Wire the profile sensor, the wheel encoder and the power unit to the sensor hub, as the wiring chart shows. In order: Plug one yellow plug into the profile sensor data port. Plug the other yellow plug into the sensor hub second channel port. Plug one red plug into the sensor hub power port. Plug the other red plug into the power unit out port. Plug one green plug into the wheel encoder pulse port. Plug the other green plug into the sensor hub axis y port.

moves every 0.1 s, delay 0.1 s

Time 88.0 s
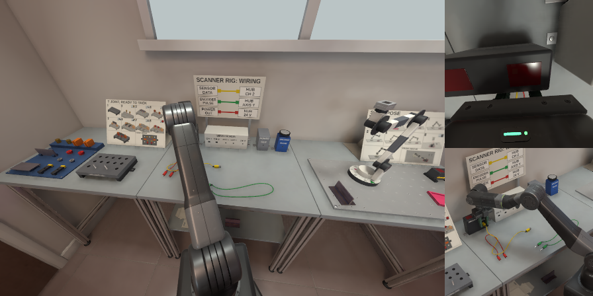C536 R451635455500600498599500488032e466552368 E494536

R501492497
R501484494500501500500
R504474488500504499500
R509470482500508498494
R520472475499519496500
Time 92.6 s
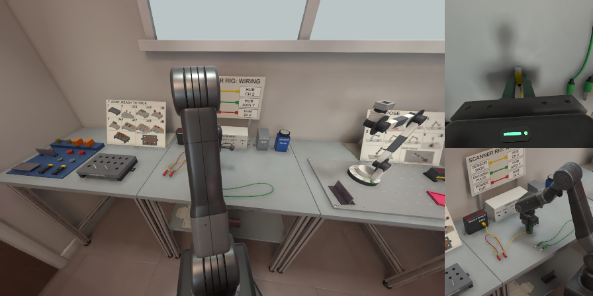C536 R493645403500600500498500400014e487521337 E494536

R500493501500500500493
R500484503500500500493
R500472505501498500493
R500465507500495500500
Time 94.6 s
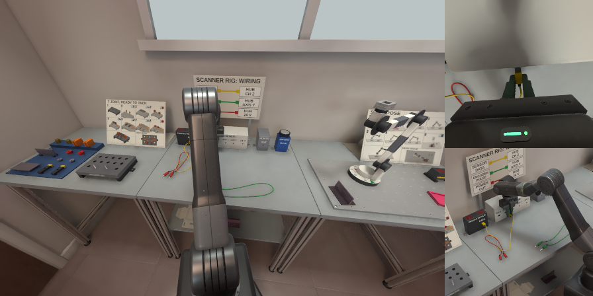C536 R491635443500600498599500488014e486537359 E494536

hold
hold
R502500503
R504500506
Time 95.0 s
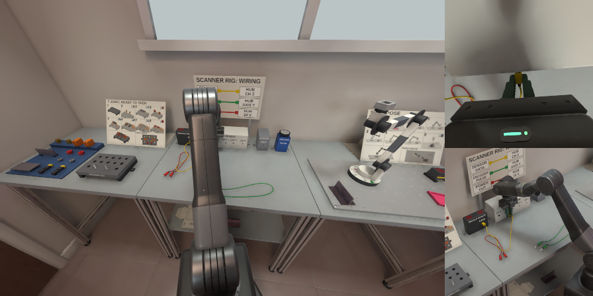C536 R491635444500600499599500488014e486538360 E494536

R503500507
R502499507
R501499507
R501499508
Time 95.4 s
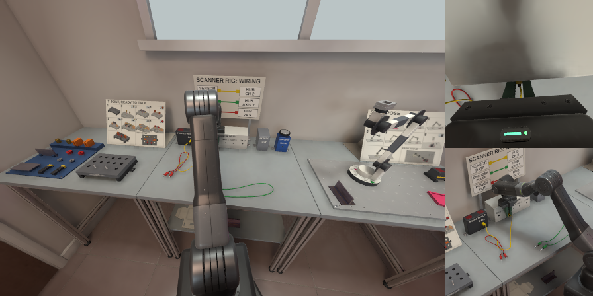C536 R492635447500600499599500488014e486540362 E494536

R501499510501500500500
R502499511
R501499509
hold
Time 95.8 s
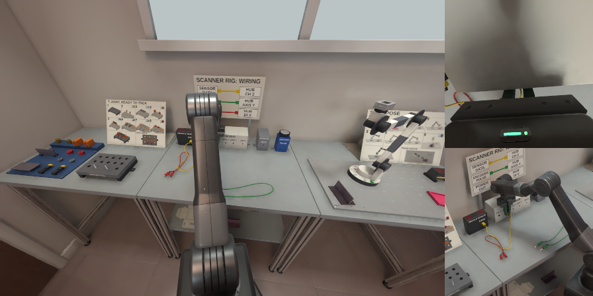C536 R493635450500600498599500488014e487543366 E494536

hold
R500499501
R500499498
R500499497
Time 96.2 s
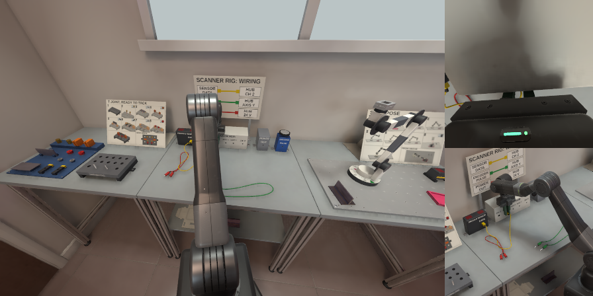C536 R493635451500600498599500488014e487543366 E494536

hold
hold
R500499498500500500518
hold
hold
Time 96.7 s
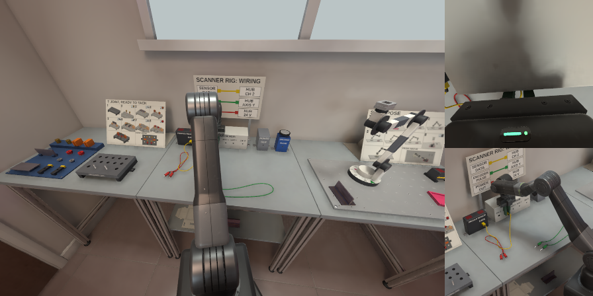C536 R493635450500600500599500488014e487542364 E494536

hold
hold
hold
hold
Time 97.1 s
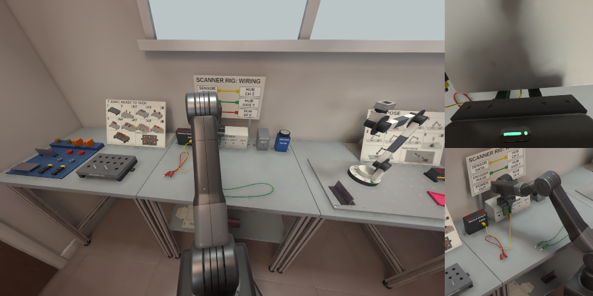C536 R492635450500600499599500488032e487542364 E494536

hold
R500492496
R499483493
R496474488500495500500
R491471483500488500497
R484475478501477500500
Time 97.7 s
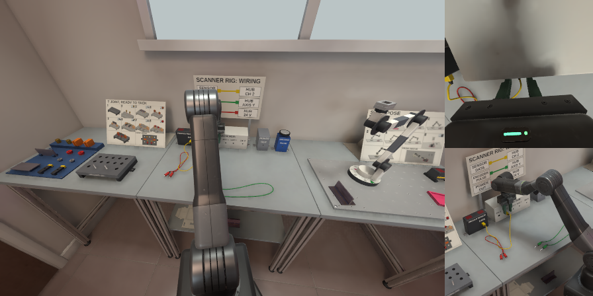C536 R492629447500600499600500491032e486538360 E494536

R479482475502468500500
R477488475502463500500
R476490475501463500497
R476491475501463501500
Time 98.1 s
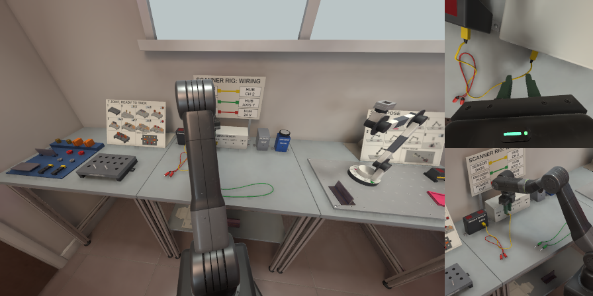C536 R484621438500600502594500533029e484530350 E494536

R476492475501463501500
R476493475501462501500
R476494475501462502497
R476495475501463502500
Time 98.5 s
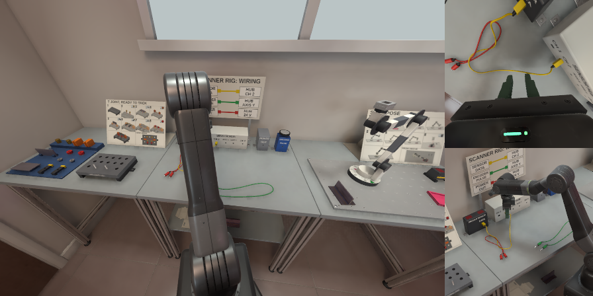C536 R473618428497600503563500578026e481524340 E494536

R476497474501463502500
R476499474500462502500
R476501475500462502500
R476503475500463502500
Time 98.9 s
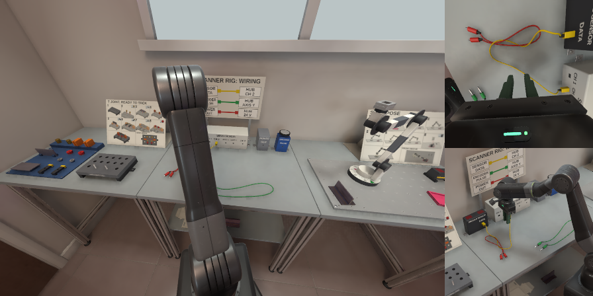C536 R463617417493600501512500599023e480520333 E494536

R476503474500463502500
R477505473499463501500
R477507473499463501500
R477508474499462502500
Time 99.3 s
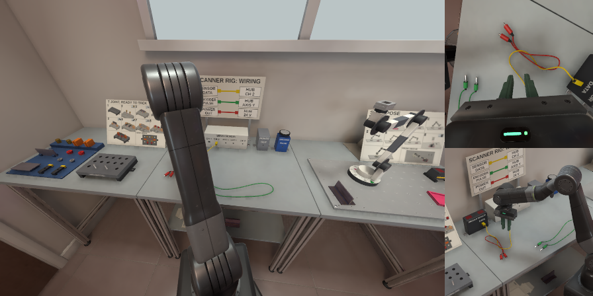C536 R452619407492600496458500591023e477519328 E494536

R477508474498462502500
R477510474498463501500
R477512474498464501500
R479517475499470501500
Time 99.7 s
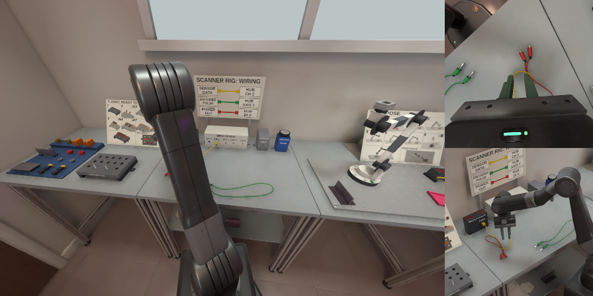C536 R442623396494599490416500555023e473519326 E494536

R482521479499478501500
R489521485499488500500
R494517492
R498509496
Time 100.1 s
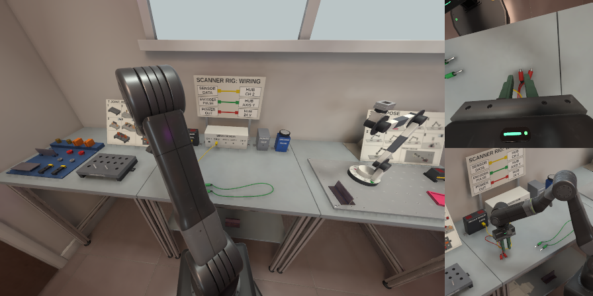C536 R434631388497599486403501524023e468520326 E494536

R500503498500500501500
hold
R501499500
hold
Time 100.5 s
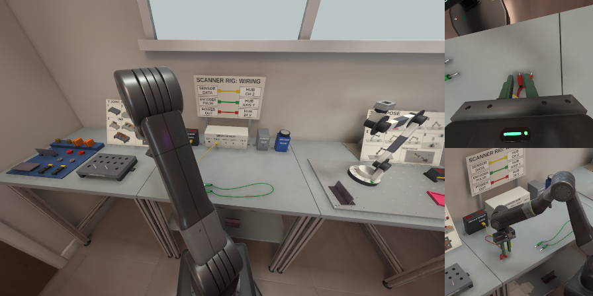C536 R434634387497599486403500523023e467521326 E494536

hold
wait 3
R501504499
R501510499
R501516499500501500500
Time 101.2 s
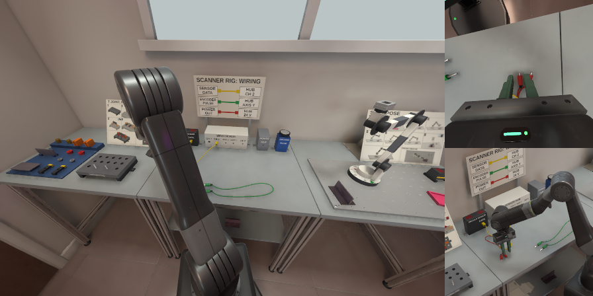C536 R434635387497599486403500523023e466521327 E494536

R501518498
R501516498
R500512499
R501508504
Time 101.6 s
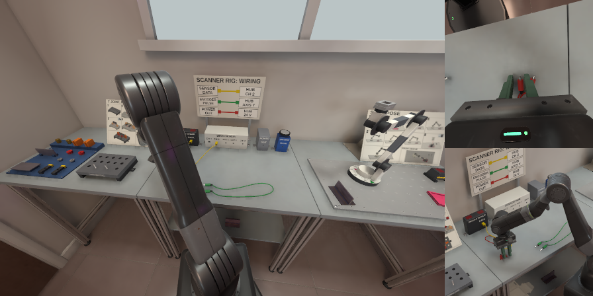C536 R434642386497599486403500524023e464523330 E494536

R503505508
R504503510
R504501510
R503499507
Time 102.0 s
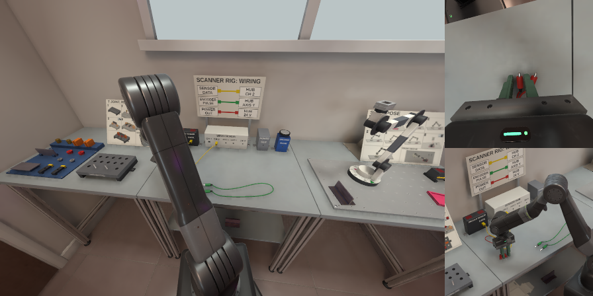C536 R435644390497599486403500524023e463525333 E494536

R502499504
R501499502
hold
hold
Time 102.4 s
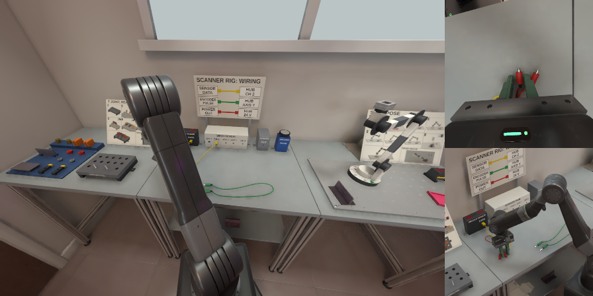C536 R435644392497599486403500524023e463526335 E494536

R501499499501501500489
hold
R501499499500500500500
hold
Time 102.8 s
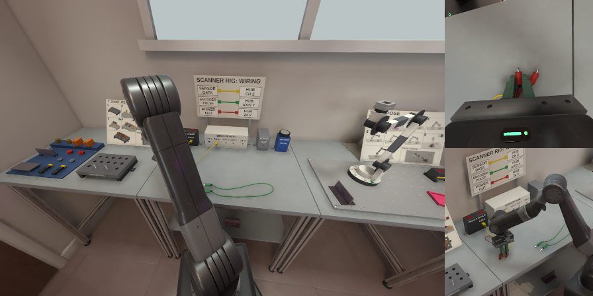C536 R435644392497599487403500525013e463525334 E494536

hold
R501501499
R501502499
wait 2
R502493499500500500493
R503483500500500500493
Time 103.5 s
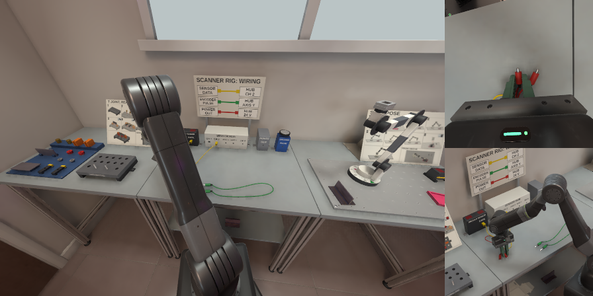C536 R435644392497599486403500524013e463526335 E494536

R507469501500502500493
R512461501500506500500
R523464500500518500500
R534473500500529500500
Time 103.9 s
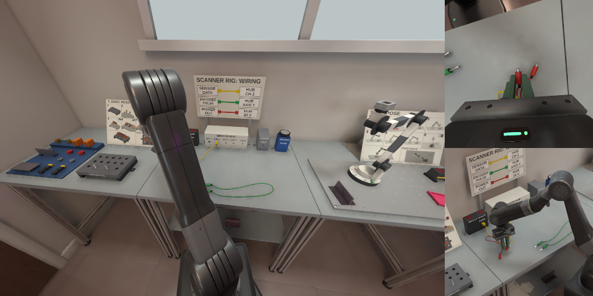C536 R439631393496599487405500531012e468522330 E494536

R540483500500536500500
R541489500500539500500
R541492500500540500500
R541493501500540500500
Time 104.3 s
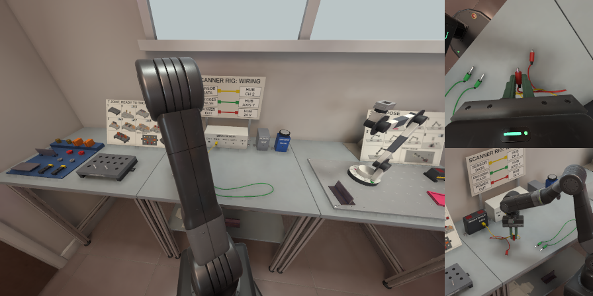C536 R455625393489599491435499576012e478517323 E494536

R542494503500539499500
R542495506500539499500
R542496510500540500500
R543498513500540500500
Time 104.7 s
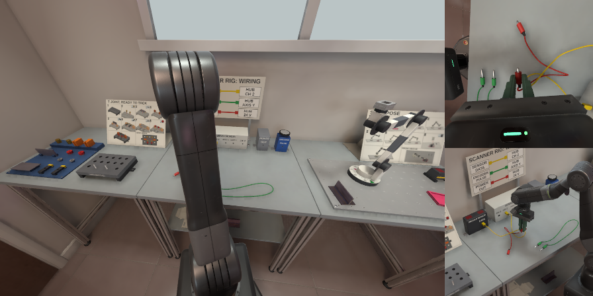C536 R473622395486599499488500599012e486514318 E494536

R544499516500539499500
R544500520500539499500
R544502524500539500500
R545503527500539500500
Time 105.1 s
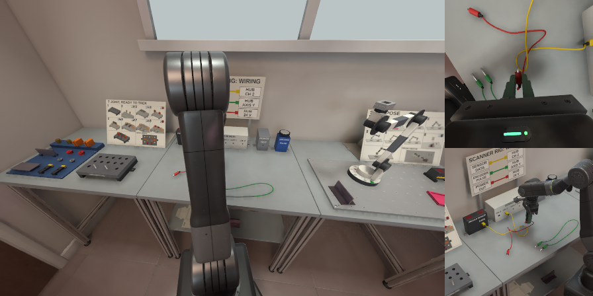C536 R491622403487599506545500589012e491514320 E494536

R546504531500540499500
R546505533500540499500
R546506535500539499500
R546507535501539500500
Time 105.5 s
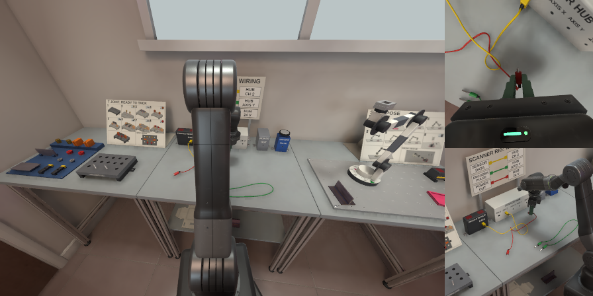C536 R511624416493599511587501549012e496518330 E494536

R545507535501538500500
R542508534500535500500
R532512531500526499500
R520516528501516499500
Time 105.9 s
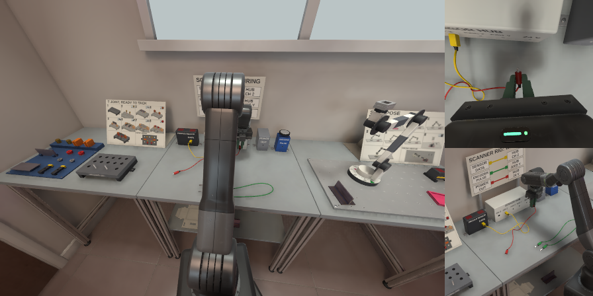C536 R530628431499599513600501498012e502525344 E494536

R509515522501508499500
R503513515
R500507507
hold
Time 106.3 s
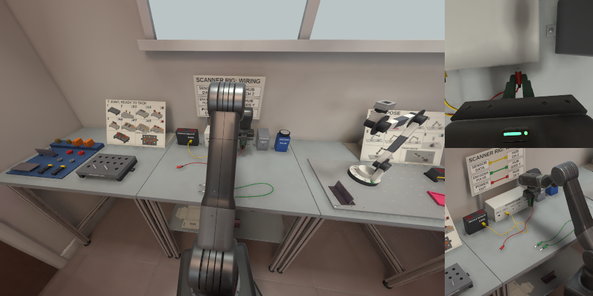C536 R534635439502599513599500488012e505533354 E494536

hold
R500499499
R500499500
R500500504
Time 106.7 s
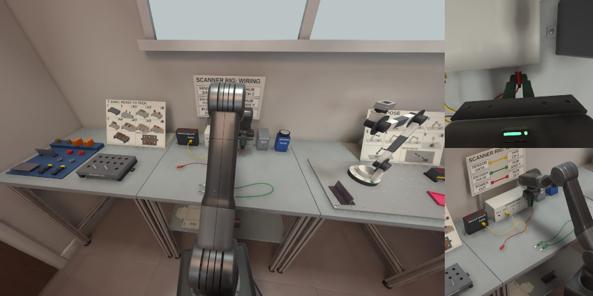C536 R534635440502599514599500488012e505533354 E494536

R501500508
R501499510
R501499509
R501499509
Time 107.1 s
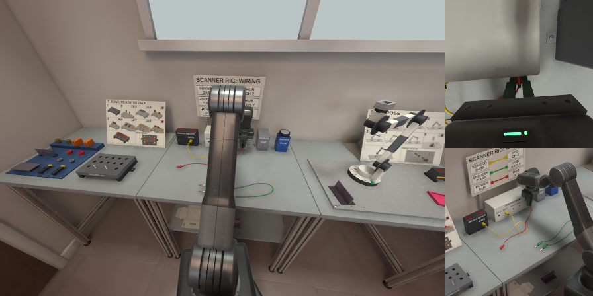C536 R534635443502599513599500488012e505535357 E494536

R501499511
R501499510501500500500
hold
hold
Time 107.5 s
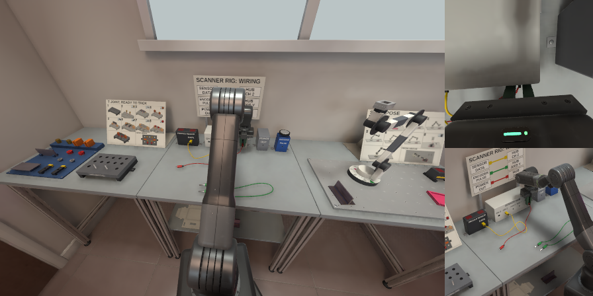C536 R535635446501599512599500488012e506538360 E494536

hold
R500499502
R499499499
hold
R499499499
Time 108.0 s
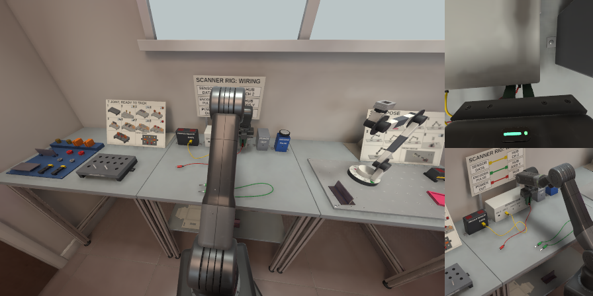C536 R534635446502599513599500488012e506537359 E494536

hold
hold
R500499499500500500520
hold
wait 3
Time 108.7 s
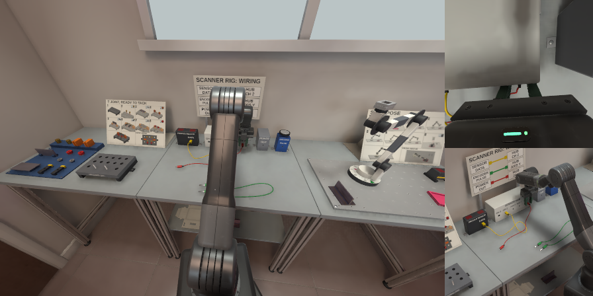C536 R535635446502599513599500488032e506537359 E494536

hold
R499499499
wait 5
R499499498
hold
R499499499
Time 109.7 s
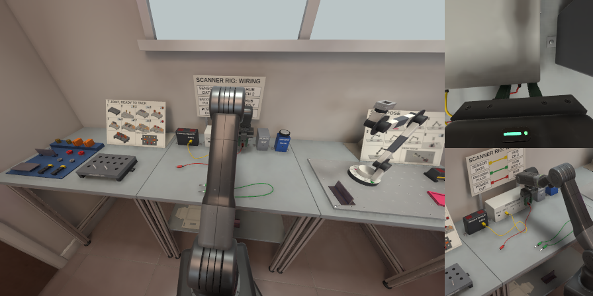C536 R534635445502599513599500488032e506537358 E494536

hold
hold
R499491496
R498482493500499500500
R491473488500496500500
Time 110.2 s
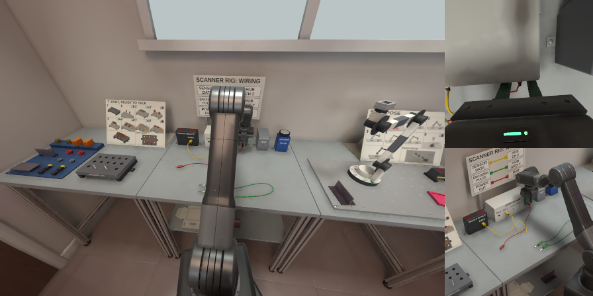C536 R534633444502599513599500488032e505536358 E494536

R482469484500490500500
R464471480500480500500
R449478478500471500500
R440483477500465500500
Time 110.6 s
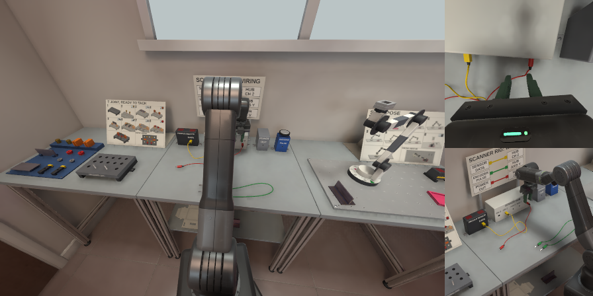C536 R523621438499599513600500509032e502529349 E494536

R437486476500463500500
R436489475500462500500
R436493475500462500500
R436499475500461501500
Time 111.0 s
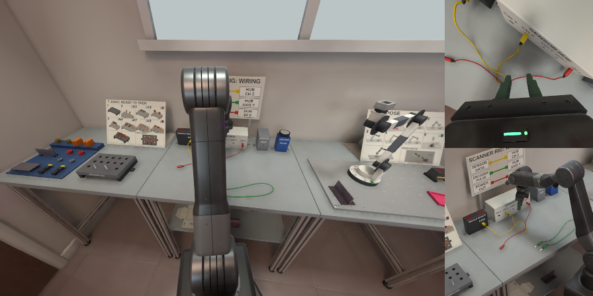C536 R497616428493599511580499560032e493522338 E494536

R436503475500461501500
R436509474500462500500
R437512474500463500500
R439515475499464501500
